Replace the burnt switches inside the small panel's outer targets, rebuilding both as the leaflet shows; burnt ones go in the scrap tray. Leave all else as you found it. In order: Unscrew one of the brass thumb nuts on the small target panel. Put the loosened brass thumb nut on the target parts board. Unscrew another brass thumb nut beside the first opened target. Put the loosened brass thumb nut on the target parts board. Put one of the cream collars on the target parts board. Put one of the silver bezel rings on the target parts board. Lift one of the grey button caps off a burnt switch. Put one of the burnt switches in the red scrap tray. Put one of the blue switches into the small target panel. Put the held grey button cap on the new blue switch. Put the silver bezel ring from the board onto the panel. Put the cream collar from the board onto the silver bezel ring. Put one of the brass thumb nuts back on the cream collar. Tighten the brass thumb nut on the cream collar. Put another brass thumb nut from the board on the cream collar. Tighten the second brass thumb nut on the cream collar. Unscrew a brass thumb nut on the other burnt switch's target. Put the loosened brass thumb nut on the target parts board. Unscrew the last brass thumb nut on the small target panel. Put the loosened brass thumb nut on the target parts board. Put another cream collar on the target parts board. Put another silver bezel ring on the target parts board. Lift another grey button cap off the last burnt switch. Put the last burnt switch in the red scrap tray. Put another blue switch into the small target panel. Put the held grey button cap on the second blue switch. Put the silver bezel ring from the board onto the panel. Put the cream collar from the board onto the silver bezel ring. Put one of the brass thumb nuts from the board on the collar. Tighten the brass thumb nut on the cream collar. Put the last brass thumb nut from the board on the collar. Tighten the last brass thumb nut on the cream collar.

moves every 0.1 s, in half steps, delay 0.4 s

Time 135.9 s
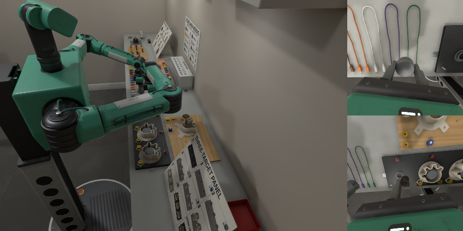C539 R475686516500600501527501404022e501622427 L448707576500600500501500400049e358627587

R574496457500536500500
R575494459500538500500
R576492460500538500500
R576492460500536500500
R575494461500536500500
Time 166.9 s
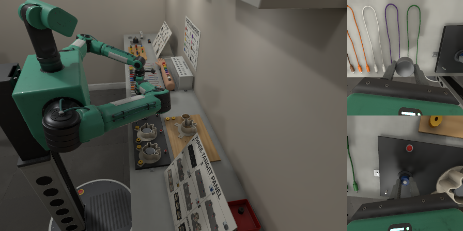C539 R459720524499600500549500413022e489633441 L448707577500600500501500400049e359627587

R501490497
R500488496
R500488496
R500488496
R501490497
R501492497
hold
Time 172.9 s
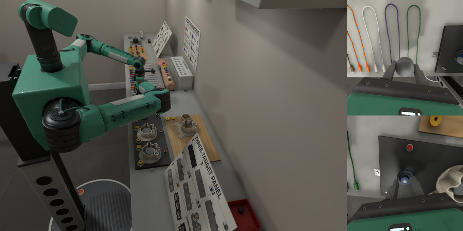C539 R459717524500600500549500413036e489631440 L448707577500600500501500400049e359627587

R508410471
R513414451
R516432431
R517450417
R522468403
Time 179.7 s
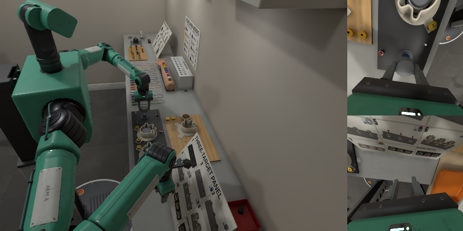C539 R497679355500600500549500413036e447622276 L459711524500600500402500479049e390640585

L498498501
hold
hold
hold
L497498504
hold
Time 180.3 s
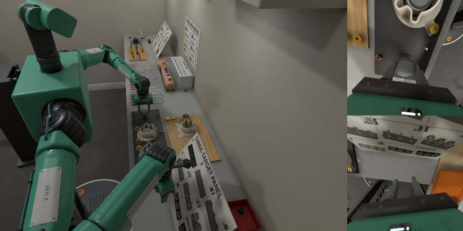C539 R496679355500600500549500413036e447622276 L460715523500600500402500479049e391642584

L498500501
hold
hold
L497502499
L497506499
L498510501
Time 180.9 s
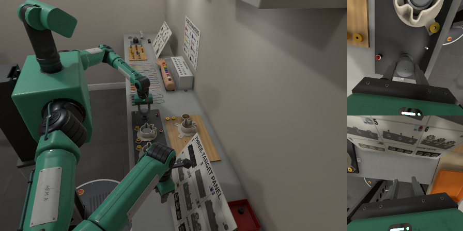C539 R496679355500600500549500413036e447622276 L459715523500600500402500479049e391642584

L498512501
L496514502
L496514502
L496512500
L496510500
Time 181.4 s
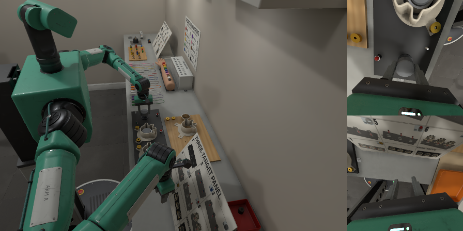C539 R496679355500600500549500413036e447622276 L459717523500600500402500479049e391643584

hold
L497500499
hold
hold
L498502501
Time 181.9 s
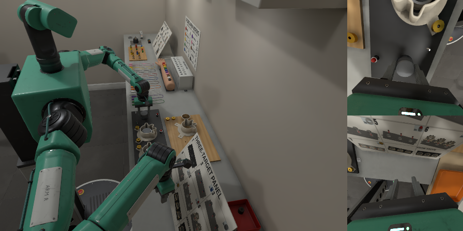C539 R496679355500600500549500413036e447622276 L459720524500600500402500479049e391644583

L500504500
L500506500501500502500
L498508501e510498497
L499508498
L499512498
hold
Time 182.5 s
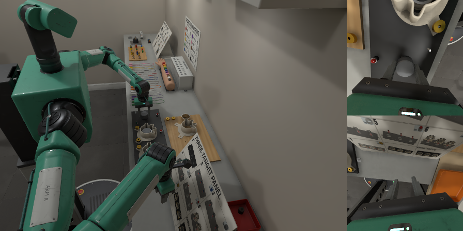C539 R496679355500600500549500413036e447622276 L459722523500600500402500479049e391645583

hold
L498506501
L498504501500500500514
R498498501 L498502501500500500513
hold
hold
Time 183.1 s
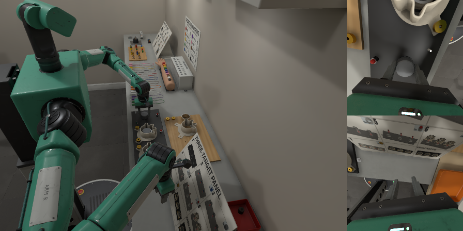C539 R496679355500600500549500413036e447621276 L459722523500600500402500479049e392644583

hold
hold
hold
L498486501
L498470501
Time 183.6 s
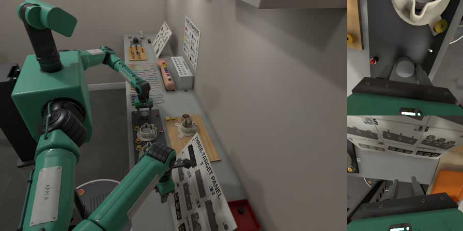C539 R496679355500600500549500413036e447621276 L459722523499600500402500479062e392644583

L500452500
L503442501500500500505
L522438502
L542444503
L567464503
L582486502500500500504
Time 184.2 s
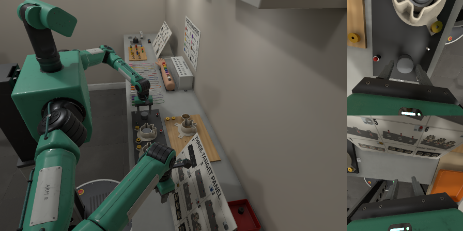C539 R496679355500600500549500413036e447621276 L459717523500600500402500479062e391642584

L590496500e572504478
L591498498499500498503e574502473
L589496497
L589494499
L588496499
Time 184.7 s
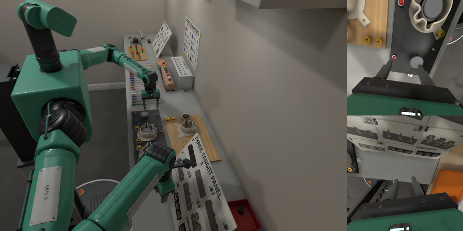C539 R496679355500600500549500413036e447621276 L473706524499600500402499479071e401640582

L589496499
L589496499
L589498501
L587506502e567498452
L585516503
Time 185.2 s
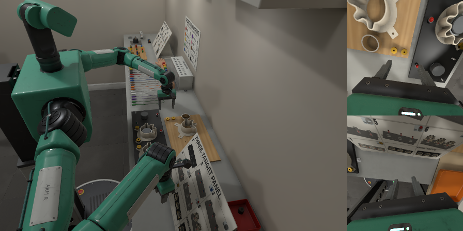C539 R496679355500600500549500413036e447621276 L498705524499600500402499479074e420641574

L563540503
L538560503
L515568503
L504562503
L498548501
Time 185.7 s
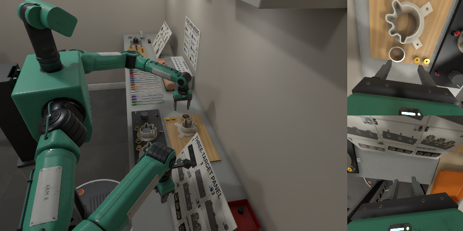C539 R496679355500600500549500413036e447621276 L522706524499600499402499479074e437641562

L496532497
L497514499
L498504501
hold
hold
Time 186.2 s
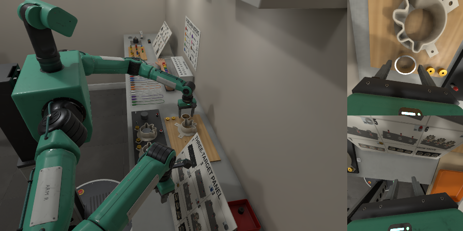C539 R496679355500600500549500413036e447621276 L528722524500600500402500478074e441649555

L496498500500500500460
L496498500500500500460
L498498501500500500460
L498500501500500500490
L498500501500500500490
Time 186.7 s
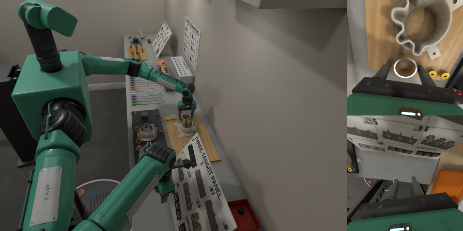C539 R496679355500600500549500413036e447621276 L528724524500600500402500479074e441650554

L498500501500500500490
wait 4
L498486501
L498470501
L501450502e505472509
L496438502500504500500
L488426502500518500500
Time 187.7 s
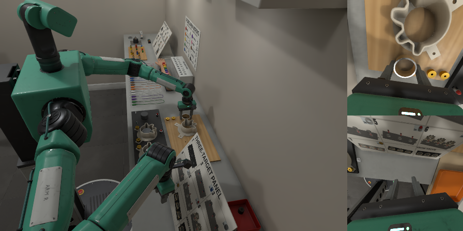C539 R496679355500600500549500413036e447621276 L528724524500600500402500479057e442650554

L474424502500534500500
L448444500500552500500
L427470498500564500500
L418490498498568501500
L420498499499570503500e452490538
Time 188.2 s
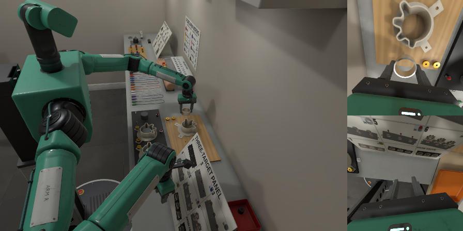C539 R496679355500600500549500413036e447621276 L526709524500600500401500488057e441643558

L425502499499570503500e455488535
L428498501500570500500e456488532
L429498503500570500500
L429500503498570501500
L428502501498570501500
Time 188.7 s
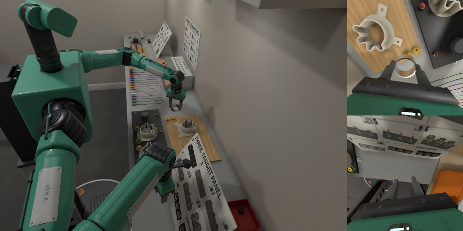C539 R496679355500600500549500413036e447621276 L508704523500600500411500546057e429638569

L428502501500570500500
L430498500500570500500
L429498498500570500500
L425498499501570502500e454484520
L420500499501570502500e451482519
